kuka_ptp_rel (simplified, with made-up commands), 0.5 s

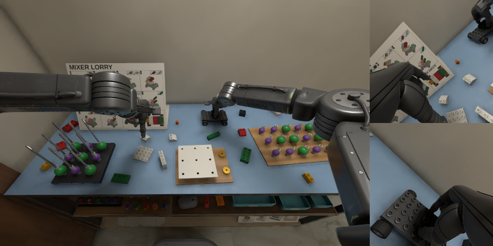R joints 94 30 -112 77 63 -48 62, 663 -149 50, 0 0 -100, 100 2 0, 15, tips 13 19 104, 13 56 105, 5 38 53, -9 36 47, -18 35 43. L joints 115 48 -105 131 68 -78 87, 456 127 187, 0 0 -100, -100 0 0, 61, tips 13 11 103, 13 -89 104, 5 -37 62, -8 -33 56, -18 -32 50. Torso joints 629. Base. Head 0 46. Camera 132 1 521, 70 0 -72, 0 -100 0

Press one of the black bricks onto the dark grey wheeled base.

R: PTP_REL {A1 -0.75, A2 -0.33, A3 0.03, A4 -0.79, A5 -0.29, A6 0.48, A7 -0.06}
R: GRIP(1.0)
L: PTP_REL {A1 -0.09, A2 -0.11, A3 -0.03, A4 -0.28, A5 0.02, A6 0.10, A7 -0.16}
L: GRIP(60.8)
